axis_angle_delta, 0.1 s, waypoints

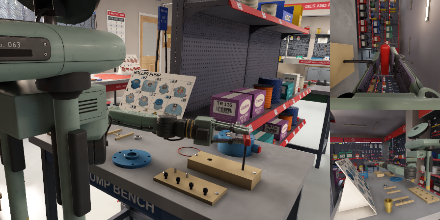R 588 -300 141, 33 -94 0, -1 0 100, 21. Base. Camera -161 -561 399, 78 58 -24, 61 -79 3

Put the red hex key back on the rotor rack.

position: 0.0 0.0 -0.1; gripper: 0.0
base: -0.1 0.0 0.0
